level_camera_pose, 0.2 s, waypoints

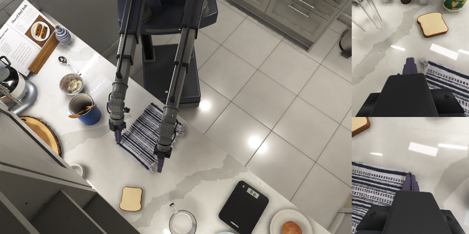R -310 1319 351, -12 87 -48, -83 17 52, 2. L -86 1290 190, -17 75 -64, -97 0 25, 0. Camera 1343, 0 94 34, 100 0 0
R422830338488587452417517552002 L479823297483575436403500525000

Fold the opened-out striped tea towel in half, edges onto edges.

R423830338487587452416516552024
